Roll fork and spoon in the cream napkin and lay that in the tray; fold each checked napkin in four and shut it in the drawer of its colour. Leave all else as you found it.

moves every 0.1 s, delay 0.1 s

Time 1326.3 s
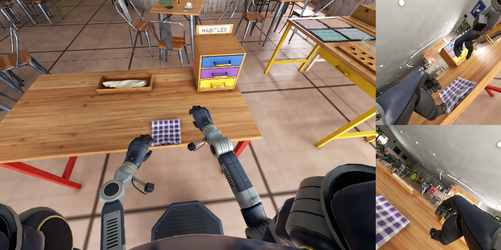C555 R506633363475572564474431567036t515522624i521572626m504572626r488573622l473575609e553629241 L455640321515578561482563424035t515478624i521428625m504428625r487427621l472426610e466615198 E494554

R528484529506507502500
R528486530506506502500
R527489530505506501500
R525491530505506501500
R522492531505505501500
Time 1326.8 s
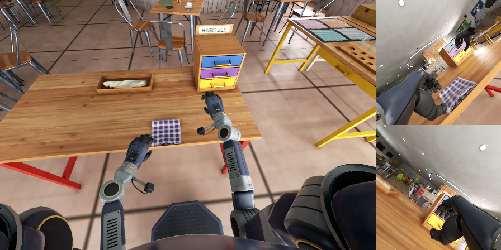C555 R521626380481565574484424563036t515522624i521572626m504572626r488573622l473575609e542630251 L455640321515578561482563424035t515478624i521428625m504428625r487427621l472426610e466615198 E494554

R521493532504504500500
R520494534504504500500
R520495536504504501500
R520495537504504501500
R519495537504504500500
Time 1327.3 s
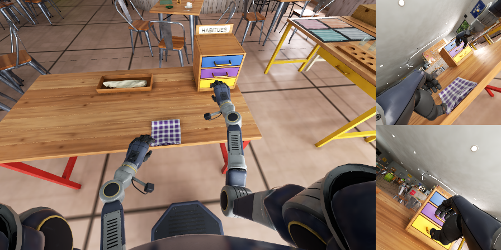C555 R532623400485559579490419558036t515522624i521572626m504572626r488573622l473575609e537626269 L455640321515578561482563424035t515478624i521428625m504428625r487427621l472426610e466615198 E494554

R517496536504504500500e495486536
R516497534503503500500e493484535
R514496531503503500500e495483533
R513496527503503500500
R511497522502502500500
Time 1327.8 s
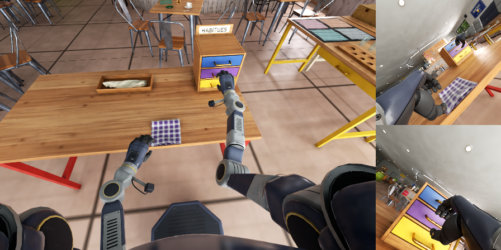C555 R540622418490554583494416554036t515522624i521572626m504572626r488573622l473575609e535618287 L455640320515578561482563424035t515478624i521428625m504428625r487427621l472426610e466615198 E494554

R509498516502502500500
R504498508
hold
hold
hold
R500502504
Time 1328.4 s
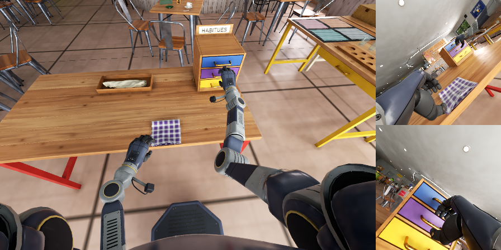C555 R543621423491553585495415552036t515522624i521572626m504572626r488573622l473575609e534615292 L455640320515578561482563424035t515478624i521428625m504428625r487427621l472426610e466615198 E494554

R499506509
R499507513
R499508514
R498508514
R498508513
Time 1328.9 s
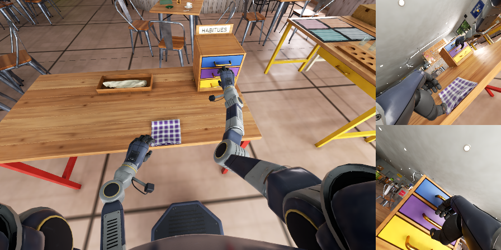C555 R542625429491553585495415552036t515522624i521572626m504572626r488573622l473575609e534607300 L455640320515578561482563424035t515478624i521428625m504428625r487427621l472426610e466615198 E494554

R499505510
R499503506
R500501502
hold
hold
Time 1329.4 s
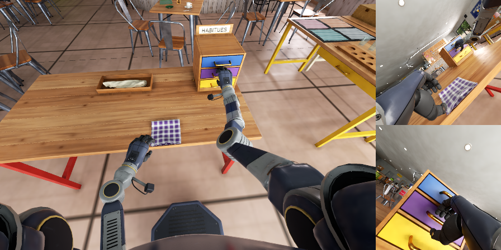C555 R542628434491553585494415552036t515522624i521572626m504572626r488573622l473575609e536603305 L455640320515578561482563424035t515478624i521428625m504428625r487427621l472426610e466615198 E494554

Rt500504500i500495500m500495500r500495500l500496500
Rt500505500i500494500m500494500l500495500
Rt500505500i500494500m500494500r500494500
Rt500504500i500494500m500494500r500494500l500495500
Rt500504500i500494500m500494500r500494500l500495500
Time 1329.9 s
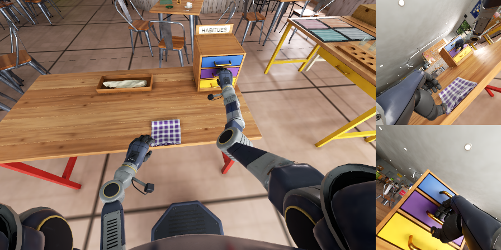C555 R542628434491553584495415552023t515527624i521565626m504566626r488566622l473569609e536603305 L455640320515578561482563424035t515478624i521428625m504428625r487427621l472426610e466615198 E494554

Rt500504500i500494500m500494500r500494500l500495500
Rt500504500i500493500m500494500r500494500l500495500
Rt500504500i500493500m500494500r500494500l500495500
Rt500505500i500493499m500494499r500494500l500495500
Rt500505500i500493499m500494499r500497500l500495500
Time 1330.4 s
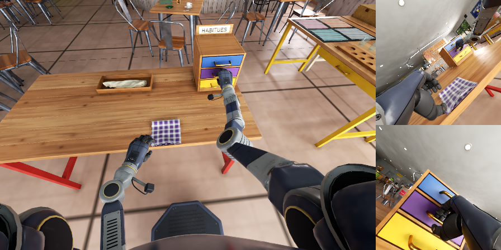C555 R542628434491553585495415552008t515533624i521556626m504556626r487558622l473561609e536603305 L455640320515578561482563424035t515478624i521428625m504428625r487427621l472426610e466615198 E494554

Rt500505500i500498500m500494500r500500499l500495500
Rt500505500m500499500l500495500
Rt500505500m500501499l500495500
Rt500505500i500499499
Rt500505498i500494498m500496499l500497500
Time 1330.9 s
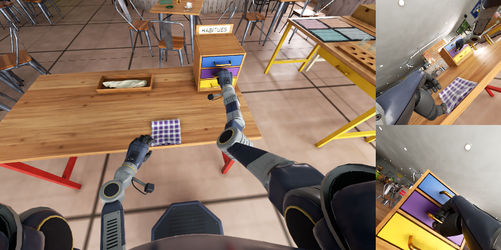C555 R542628434491553584494415552001t515539625i521555626m504555625r487558622l473555609e536603305 L455640320515578561482563424035t515478624i521428625m504428625r487427621l472426610e466615198 E494554

Rt501515494i499488496m501492498r500498499l500499500
Rt503524489i499483494m501490496r501496499l500498499
Rt503527487i499483492m501491495l501497499
R500499497i498483492m500492496
R500499492i496484493m500493497l500498499
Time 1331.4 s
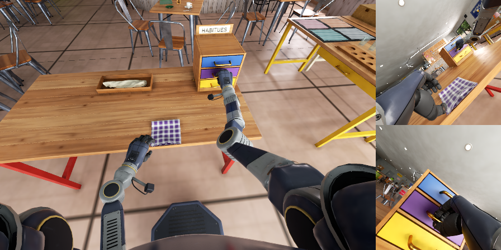C555 R542628434492553585494415552000t516541624i527550625m504550624r488556621l474554609e536603305 L455640320515578561482563424035t515478624i521428625m504428625r487427621l472426610e466615198 E494554

R500499485m500495498r500498499
R500499479
R501499476i491484493
R501499473
R501498471
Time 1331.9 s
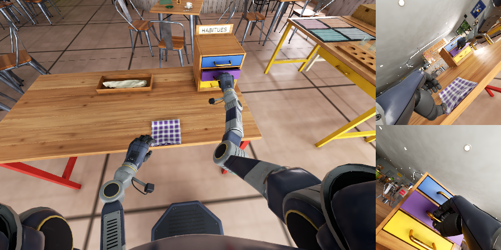C555 R543628423492553584494415553000t516541624i525551626m504549625r488556621l473554609e533613293 L455640320515578561482563424035t515478624i521428625m504428625r487427621l472426610e466615198 E494554

R502498470t503526488i494483492l501498500
R502499470
R502499468
R502499467
R502499467t504526488m500496498l502498499
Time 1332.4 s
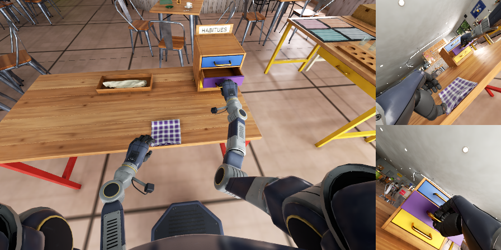C555 R545628407492553584494415553000t515541624i524551626m504549625r488556621l473554609e534623276 L455640320515578561482563424035t515478624i521428625m504428625r487427621l472426610e466615198 E494554

R502499467
R502499468i495482492
R502499470
R501499472
R502499473
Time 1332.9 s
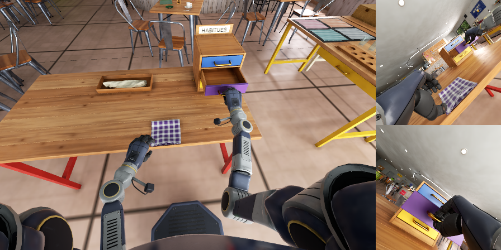C555 R546628391492553584494415553000t515541624i522552626m504549625r488556621l473554609e539629259 L455640320515578561482563424035t515478624i521428625m504428625r487427621l472426610e466615198 E494554

R501498476
R501498479t506526488i498482492l503499499
R500498483
R500498486
R500498491i501485493l501500500
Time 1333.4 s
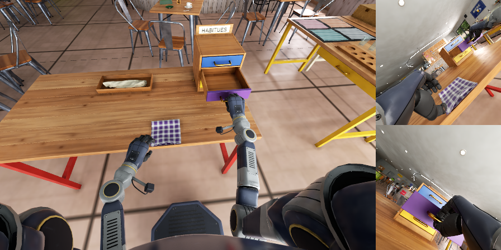C555 R547628381491553584494415553000t514541624i517552626m504549625r488555621l474555609e544630249 L455640320515578561482563424035t515478624i521428625m504428625r487427621l472426610e466615198 E494554

hold
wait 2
Rt504514495i502492497m500499499r500499500l500499500
Rt499500500i500500501m500500501r500501500l500499500
Rt500499500i499502500m500502500r500502500l500501500
Rt500498500i499503500m500503500r500503500l500503500
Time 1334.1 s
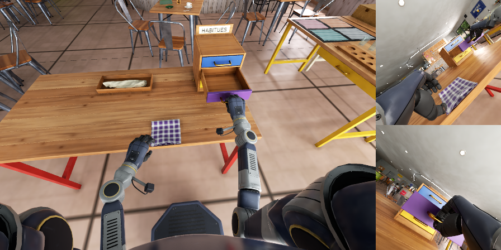C555 R547628381491553585494415552000t513538624i517553626m503550625r488556621l474555609e545630248 L455640320515578561482563424035t515478624i521428625m504428625r487427621l472426610e466615198 E494554

Rt501498499i499505500m500504499r500504500l500505500
Rt501494499i499510500m500513501r500508500l500507500
Rt502483499i501515500m499517500r500513501l499513501
Rt501481500i503515500m500513501l500511501
Rt501490501m501510500r500508500l500510500
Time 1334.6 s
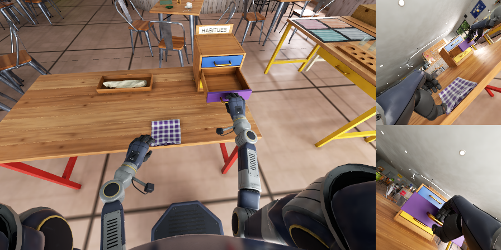C555 R547628381491553585495415552029t515523624i517568625m503567625r488569622l473569610e545630249 L455640321515578561482563424035t515478624i521428625m504428625r487427621l472426610e466615198 E494554

Ri503504500m501506500l500506499
Ri502501500r500502500
Rl499502500
Ri501500500
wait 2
R501496495
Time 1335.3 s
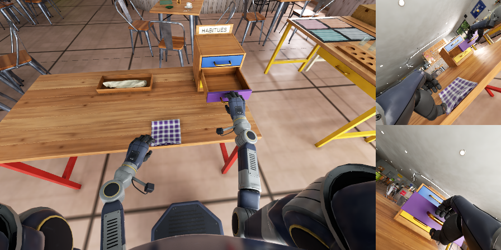C555 R547628381491553584495415553036t515521625i521572625m504572625r488573622l472575609e545630249 L455640321515578561482563424035t515478624i521428625m504428625r487427621l472426610e466615198 E494554

R501492490
R501489486
R501488484
R502490483
R501493483i500501500
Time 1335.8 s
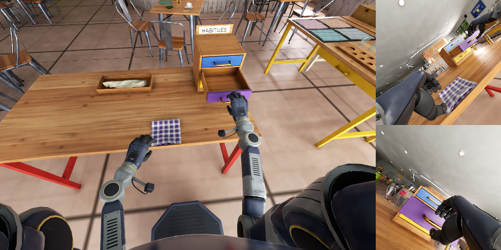C555 R548623374491553584495415553036t515521625i521572625m504572625r488573622l472575609e549630242 L455640321515578561482563424035t515478624i521428625m504428625r487427621l472426610e466615198 E494554

R497497481499499500500
R492500480498499500500m500501500r500501500
R486502479496499499500e513496479
R481503478495498499500t500499500i500501500l500501500e508496480
R478503478495498499500
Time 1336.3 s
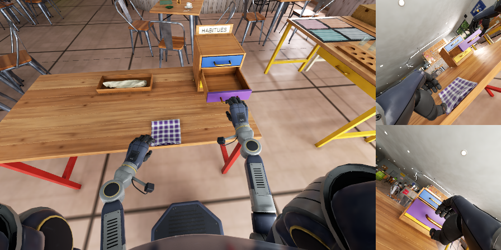C555 R543623363490557581492418557037t515521625i521573625m504573625r488574622l472575609e555627231 L455640321515578561482563424035t515478624i521428625m504428625r487427621l472426610e466615198 E494554

R477504480495498500500
R476504480495497500500
R470505478494496499500
R466506476493496499500t500499500i500501500m500501500r500501500l500501500
R466506476494496499500
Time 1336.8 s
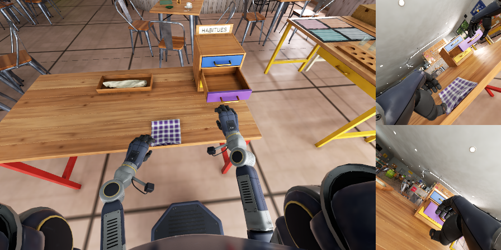C555 R528626351487566574488425565038t515520625i521574626m504574625r488574622l472576609e547625221 L455640321515578561482563424035t515478624i521428625m504428625r487427621l472426610e466615198 E494554

R466507476495496499500
R467508477495495499500
R466509477496494499500
R464511476497492499500
R463512476497491499500
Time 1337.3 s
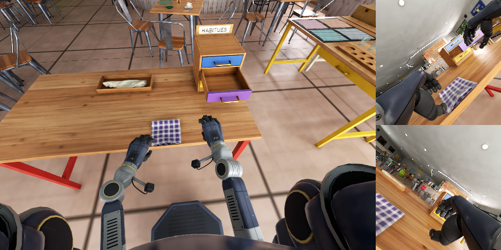C555 R510631338481572567480431569040t515519625i521575626m504574625r488575622l472577609e541619211 L455640321515578561482563424035t515478624i521428625m504428625r487427621l472426610e466615199 E494554

R462511477497491500500
R463511478497492499500
R466511480497492499500
R470510482498492499500
R476508485498493500500
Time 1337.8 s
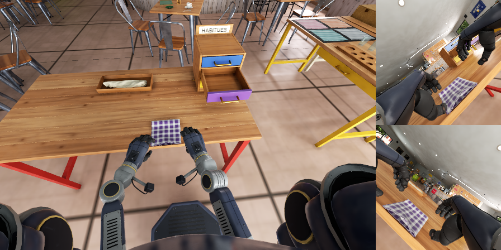C555 R490638327473576560468435569040t515519625i521575626m504574625r488575622l472577609e541616207 L455640321515578561482563424035t515478624i521428625m504428625r487427621l472426610e466615199 E494554

R483505489498496500500
R492503494499498500500
R498501498
hold
hold
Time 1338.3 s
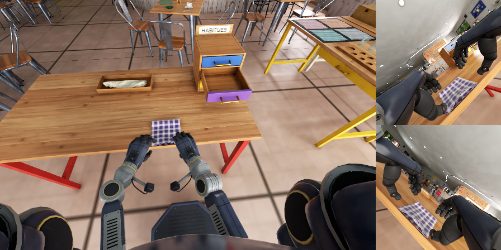C555 R486639324471577557465436568040t515519625i521575626m504574625r488575622l472577609e540616206 L455640321515578561482563424035t515478624i521428625m504428625r487427621l472426610e466615199 E494554

hold
hold
R501500500
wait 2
R500506499501500500500t500499500i500501500m500501500r500501500l500501500 L500506499501500500500t500503501i500498501m500498500r500498500l500498500
R500513499502500501500t500497500i500503500m500503500r500503500l500503500 L499513498502500499500t500505501i500496501m500496500r500496500l500496500
R501519498503500502500 L499518497503501499500t500504500i500497500
R501522498503500502500t500496500i500503500m500503500r500503500l500503500 L499521497504501499500t500503500i500498500m500497500r500497500l500497500
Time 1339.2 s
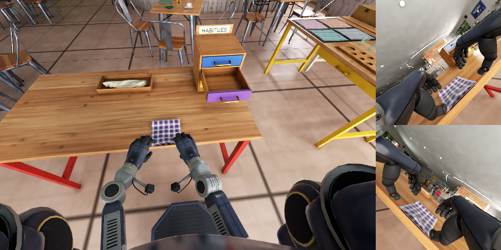C555 R486643324470575559466434567043t515518625i521576626m504576625r488577622l472579609e546617208 L455643320516577562482564426041t515481625i521425626m504425626r487425621l472423610e465615198 E494554

R501524498503500501500r500502500 L499523497505501499500t500502500i500498500m500498500r500498500l500497500
R501524498503500501500t500497500i500503500m500503500r500503500l500503500 L499523497505501499500t500503500i500497500m500497500r500497500l500497500e500502503
R501523498503500501500 L498522497504500499500t500503500i500497500m500497500r500497500l500497500e499503504
R501520498503500501500t500497500i500503500m500503500r500503500l500503500 L498520497503500499500t500503500i500497500e498503504
R501516498502500501500 L498515498502500500500t500503500i500497500m500497500r500497500l500497500e498503504
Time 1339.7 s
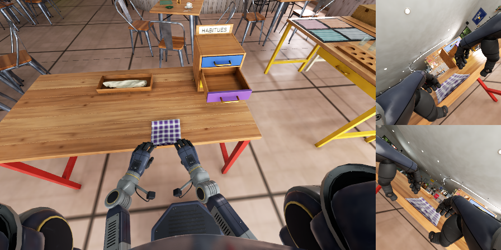C555 R486656323468571563468429563051t515514625i521580626m504580625r488580622l472582609e554620213 L454655319518571568482570431049t515485624i521421626m504421626r487420621l472418610e465616200 E494554

R500511500501500501500 L499510499502501500500
R500506503 L500506503
R500503508 L500503507t500501500
R499501514 L499501513
R498500518 L498501518
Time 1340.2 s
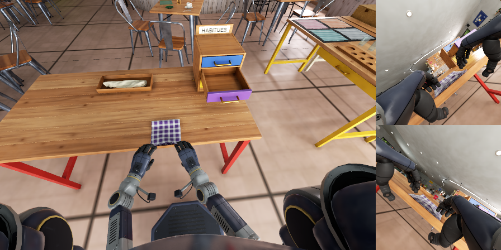C555 R486660325467569564468428562054t515512625i521581626m504581625r488582622l472584609e555623217 L453660321519569570482572433054t515488625i521419626m504418626r487418621l472416610e463619203 E494554

R498500520 L499501520
R498501519 L499501519
R499501515 L499501515
R499501510t500501500r500498500l501498500 L499501510t500499500m500501500r500502500l501502500
R499502505t501506500i500497500m500499500 L500501505t500494500i500503500m500502500
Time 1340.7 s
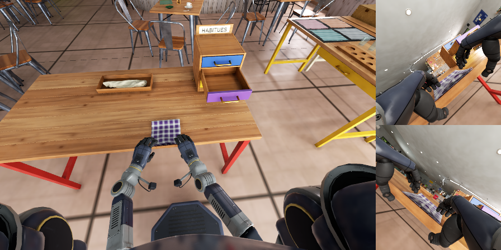C555 R485661335467569564468428562054t515512625i521581626m504581625r488582622l472584609e553626225 L453660331519569569482572433054t515488625i521419626m504418626r487418621l472416610e459623210 E494554

R499503501t500504500m500497500r500497500l500498500 L500502501t500497500m500504500r500503500
R500503500t501506500i500497500m500498500r500497500l500497500 L500504500t500494499i500504499m500502499r500503500l500503500
R500504500t501514498i500492499m500495499r500496500l500496500 L501505500499500500500t501486498i500508499m500505499r500504500l500505500
R499505500499500499500t500501500i500499500m500499500 L501504500t500498500i500502500m500501500
R499504499t500508499i500494500m500496500r500496500l500496500 L501504500499500501500t500493499i500505500m500504500r500507500l500507500
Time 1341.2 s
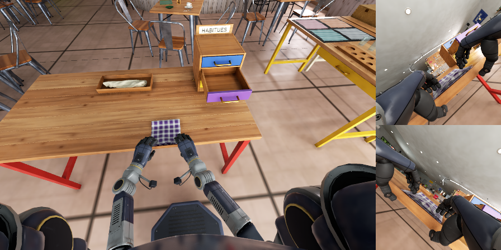C555 R485663336467570564468428562038t516523624i521575625m504578625r488577622l473579609e553626226 L453663332519570569482571432037t515477623i521426625m504423625r487423621l473421610e458623211 E494554

R500503499t499496500i500499500l500498500 Lt499504501i500501500r500503500l500501500
R499502499t500503500i500497500m500499500r500495500l500495500 L501502499t500497500i500503500m500501500r500505500l500504500
Rt500496501m500498500r500499500l500499500 Lt501490498i500507499m500502499r500503500l500503500
Rt500501501i500496500m500496500r500496500l500497500 Lt500498500i500504500m500504500l500502500
R500500498t500501500i500495500m500495500l500497500 L500500498i500501500l500502500
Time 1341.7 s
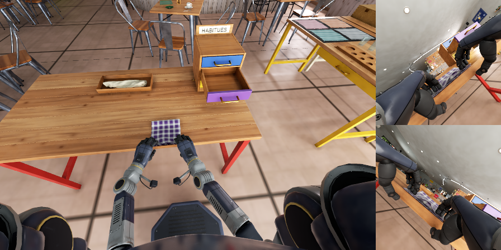C555 R484664336468570564468429562037t515522624i521575626m504575625r488572622l472575609e552626227 L453663332518570569481571432030t516472623i521427625m504426625r487429621l473427610e458624211 E494554

R500500497500500500500t500505500i500494500m500495500r500495500l500496500 L501500497500500500500t499501502m500504501r500505500l500504500
R499499495t500505500i500494500m500495500r500495500l500495500 L502499496501500499500m500505500
R499498494501500501500t500504500i500493500m500491500r500495500l500495500 L502497495t500497500m500509500r500505500l500505499
R499497494502500501500t500504500i500493500m500494500r500495500l500495500 L502496495502500500500t500495500m500506500r500505500l500505499
R499497495t500505500i500492500m500494500r500495500l500494500 L502497495502500500500t500495500m500506500r500505500l500505500
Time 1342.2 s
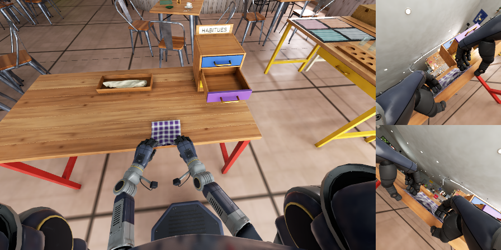C555 R484663335467569565469427561026t515528625i521569626m504569626r488565622l472568609e553626225 L454662331519569570482572433027t515472625i521427625m504432626r487435622l472433609e460623210 E494554

R499498497501500501500i500492499m500493499r500495500l500495500 L501497497502500499500t500496500m500507499r500504500l500505500
R500498498502500501500t500504500i500491499m500493499r500495500l500495500 L500497498502500499500t500495500r500505500l500505500
R500499498502500501500t500505500m500494499 L500498498502500499500m500506500r500503500
R499499498502500501500t500506498i500495498m500498499r500495500l500495500 L501498498502500500500t500496499i500503500m500501500r500499500l500498500
R499499498502500501500t499503500i500496500m500496500r500498500l500497500 L501498499502500500500t501487495i500509498m501504498r500499500l500498500
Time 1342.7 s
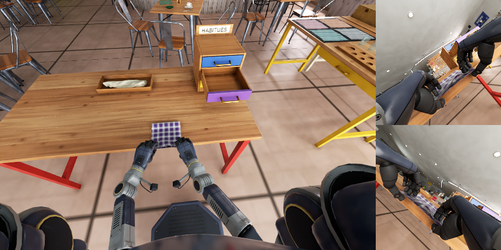C555 R483661334466566567470425559011t516534625i521560626m504560625r488558622l472561609e553626225 L454661330519566572483575436016t515465625i521427625m504440626r487441622l472440609e461622209 E494554

Rt500507497i500494498m501498499r500496500l500495500 L501499499502500499500t500496500i500505500m500506499r500505500l500505500
R501500499501500500500t502517493i499489496m501495498 L501499499i500504500m500505500r500505500l500505500
R500500499501500500500t503528487i499483493m501492496r500497500l501497500 L501499499501500500500i500502501r500505500l500505500
Ri499483493r500498500 Lt500497500i500504500m500506499r500506500l500505500
Lt500496500i500504500
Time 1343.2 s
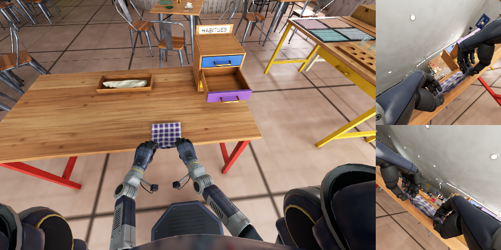C555 R483660333465564569471423557001t516542622i521558625m504558624r488553622l472555610e554626225 L454660329520564574483577438007t515461625i521435625m504443626r487445622l472443609e462622209 E494554

Lt500495500i500505500m500506499r500506500l501505500
Rm500492497 Lt500494500i500504500m501502499r500505500l501505500
Rt502523488r500499500l500499500 Li500505500
Ri498482493 Lt500494499i500505500r501503499
Lt500498499i500506500
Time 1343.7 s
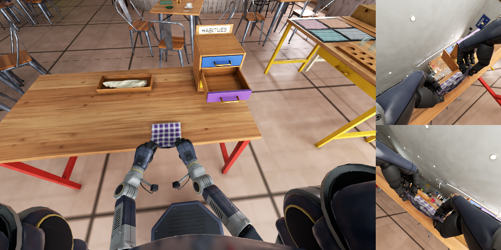C555 R483660334465564569471423557001t516542622i521558625m504558625r488552622l473554610e554626225 L454660330520564574483577438001t515458626i521440626m504443626r486450623l473450609e462622209 E494554

Li500507499
R501503499 Li500509499
Li500509499
Lt500489496i499507497m500504498r500501499l500499500
Lt501475491i499513494m500507497r501503498
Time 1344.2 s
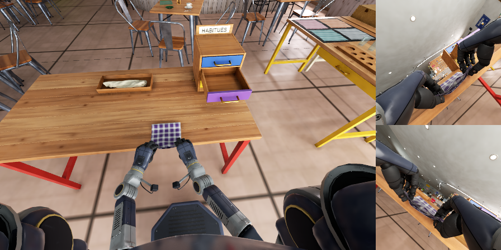C555 R483660333465564569471423557001t515543622i519558626m504558625r488552622l473554610e554626225 L454660330520564574483577438002t516462626i522445627m504444626r487451623l473451609e462622209 E494554

Lt503464484i498518491m500510495r501505497
Lt504464483i498520491m501511495
R501502499
R501500499 L500499499l500501500
R501497499t504523489 L500496499i492518492
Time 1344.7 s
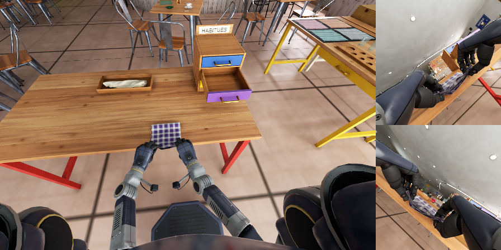C555 R483660333465564569471423557000t515543622i519558625m504558625r488552622l473554610e554626225 L454660330520564574483577438000t518457625i529446626m505444626r488453621l473450609e462622209 E494554

R501495499 L500494499i490516493
R501493499m500492497 L500492499
R500492499t503523489i501482493 L500492499
R500493499r500499500 L500493499i497520491
R501496499t503524488i500481492m501491496l500499500 Li498521491
